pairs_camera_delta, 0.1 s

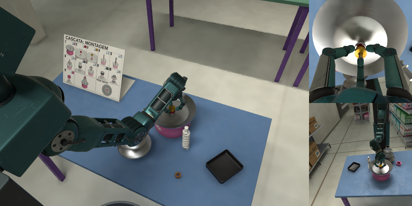R 86 21 1203, 8 66 75, 25 71 -66, 34, tips 0 -25 151, 22 12 151, -22 13 152. Camera 1781, -7 -65 -75

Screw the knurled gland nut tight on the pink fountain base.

position x=+0 y=+0 z=+0 rotation rx=-2.2 ry=-19.0 rz=-21.2 grip=+5 thumb thumb_x=+0 thumb_y=-3 thumb_z=+1 index index_x=+3 index_y=+1 index_z=+0 middle middle_x=-2 middle_y=+1 middle_z=+0
